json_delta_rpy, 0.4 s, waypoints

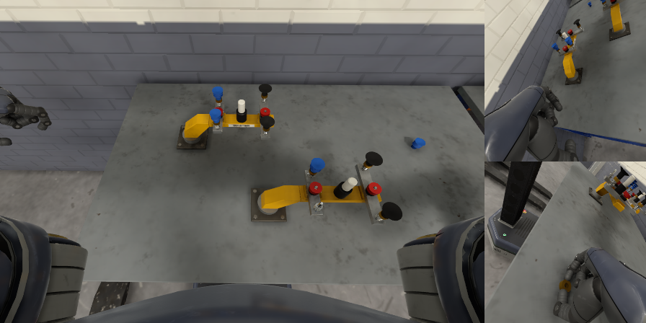R 181 -621 -3, 0 0 -100, 18 98 0, 7, tips 18 30 106, 18 60 108, 6 44 69, -10 40 61, -21 39 55. L 363 453 236, 0 0 -100, -57 82 0, 33, tips 15 -14 109, 15 -80 110, 6 -43 74, -10 -40 66, -22 -39 59. Base. Head 0 60. Camera 98 0 593, 50 0 -87, 0 -100 0

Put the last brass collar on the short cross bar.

{"right": {"position": {"x": -0.2, "y": -0.7, "z": 18.4}, "grip": 0.00, "thumb": {"thumb_x": 0.0, "thumb_y": 3.0, "thumb_z": -2.0}, "index": {"index_x": 0.6, "index_y": -4.3, "index_z": -1.7}, "middle": {"middle_x": 0.0, "middle_y": 0.0, "middle_z": -3.9}, "ring": {"ring_x": 0.0, "ring_y": 1.0, "ring_z": -3.8}, "little": {"little_x": -0.2, "little_y": 1.0, "little_z": -2.6}}, "left": {"position": {"x": 0.1, "y": -0.3, "z": 0.1}, "thumb": {"thumb_x": 0.0, "thumb_y": 0.3, "thumb_z": 0.3}, "index": {"index_x": -0.5, "index_y": -0.1, "index_z": 0.0}, "middle": {"middle_x": 0.1, "middle_y": 0.0, "middle_z": 0.5}, "ring": {"ring_x": 0.0, "ring_y": 0.0, "ring_z": -0.1}, "little": {"little_x": 0.2, "little_y": 0.0, "little_z": 0.1}}, "base": {"forward": 0.0, "left": -0.2, "turn_left": 0.0}}
